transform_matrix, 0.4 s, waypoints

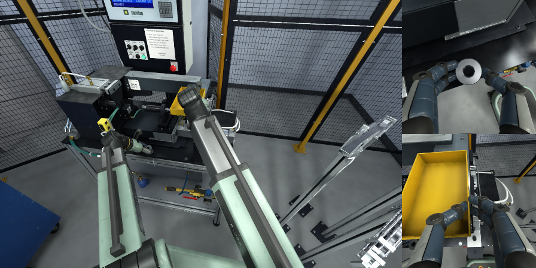R 664 137 266, 75 0 -66, 0 -100 0, 0, tips 0 -8 144, 12 6 146, -12 6 146. L 568 412 19, 54 -19 -82, -37 -93 -2, 39, tips 0 29 145, 12 -28 147, -12 -28 146. Camera 41 16 718, 70 13 -70, 18 -98 0
right matrix: 0.659 0.005 0.752 0.664 0.003 -1.000 0.003 0.137 0.752 0.000 -0.659 0.266; gripper: 0.000; thumb: 0.000 -0.008 0.144; index: 0.012 0.006 0.146; middle: -0.012 0.006 0.146
left matrix: 0.760 -0.367 0.536 0.568 -0.312 -0.930 -0.194 0.412 0.570 -0.020 -0.821 0.019; gripper: 0.039; thumb: 0.000 0.029 0.145; index: 0.012 -0.028 0.147; middle: -0.012 -0.028 0.146

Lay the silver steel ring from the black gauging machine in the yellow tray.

right matrix: 0.659 0.005 0.753 0.663 0.002 -1.000 0.005 0.137 0.753 -0.001 -0.659 0.266; thumb: 0.000 0.020 0.126; index: 0.012 -0.017 0.133; middle: -0.012 -0.018 0.133
left matrix: 0.720 -0.468 0.512 0.575 -0.394 -0.883 -0.254 0.401 0.571 -0.019 -0.821 0.174; gripper: 0.025; thumb: 0.000 -0.004 0.131; index: 0.012 -0.002 0.138; middle: -0.012 -0.002 0.138
